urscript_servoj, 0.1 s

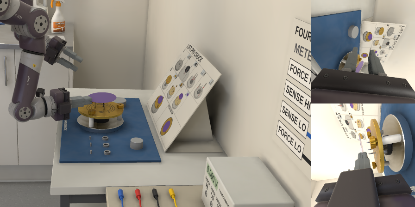R joints -47 66 39 91 24 -106 97, 433 82 103, 91 41 1, 0 1 -100, 0. L joints 51 13 66 102 -65 -63 -90, 399 318 161, 86 -23 -45, 44 -11 89, 30. Torso joints 840. Base. Camera 384 -1352 642, 18 92 -35, 98 -16 8
servoj([-0.8144, 1.1535, 0.6858, 1.5901, 0.4118, -1.8441, 1.6895]) # right
rq_move(255) # right
servoj([0.8857, 0.2307, 1.1447, 1.7805, -1.1339, -1.1077, -1.5790]) # left
rq_move(174) # left
set_torso([0.840])
set_base([0.000, 0.000, 0.0000])

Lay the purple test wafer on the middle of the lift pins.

servoj([-0.8144, 1.1514, 0.6841, 1.5918, 0.4101, -1.8357, 1.6915]) # right
servoj([0.8875, 0.2321, 1.1442, 1.7792, -1.1360, -1.1082, -1.5783]) # left
set_base([0.000, 0.000, 0.0001])
